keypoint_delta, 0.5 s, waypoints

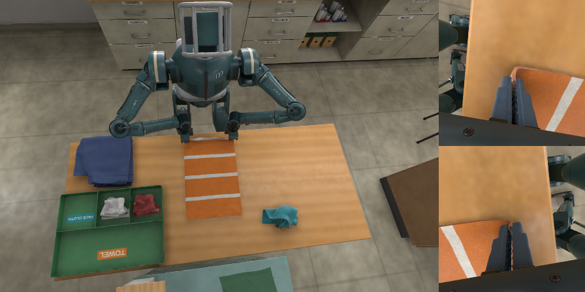R -91 1291 567, 1 100 -8, -12 8 99, 4. L 171 1291 591, 1 100 -7, 12 -8 -99, 3. Base. Camera 1323, 7 92 38, 100 -8 0

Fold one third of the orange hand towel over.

R505448460495502525496498516 L503448461500503513498499522 B499500500
